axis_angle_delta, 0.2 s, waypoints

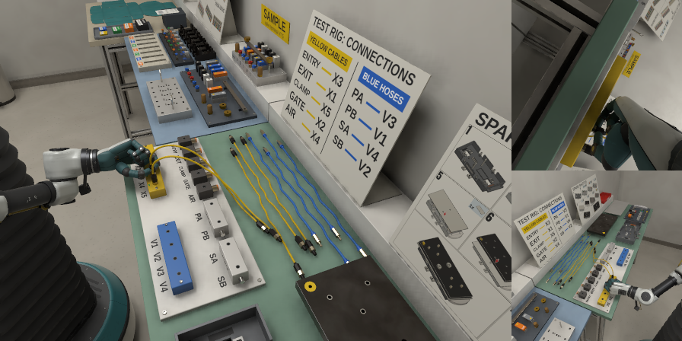R 233 -462 901, -1 -99 -17, 100 -2 5, 0, tips 14 36 105, 18 57 108, 7 45 63, -10 43 56, -22 42 51. Base. Camera -312 -964 1480, 71 29 -64, 38 -92 0

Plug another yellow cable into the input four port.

position: 0.1 -0.1 -0.2; rotation: 0.17 0.93 -0.32 0.7; gripper: 0.0; thumb: 0.1 0.3 -0.1; index: 0.1 -0.3 -0.2; middle: 0.0 0.1 -0.1; ring: 0.0 0.1 -0.1; little: 0.0 0.0 0.0
